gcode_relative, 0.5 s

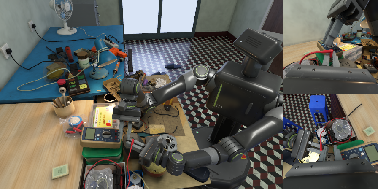R 676 -299 881, 47 24 -85, 51 -86 4, 20. L 665 -282 838, 17 -98 -1, -97 -17 -15, 7. Camera 1006 46 1496, -61 -47 -64, -62 78 1

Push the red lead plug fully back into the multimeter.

T1 G91 G1 X-17.4 Y-1.2 Z1.7 A0.5 B-1.2 C0.9 S19.8
T2 G91 G1 X3.4 Y-26.8 Z-1.3 A0.0 B0.0 C0.0 S0.0
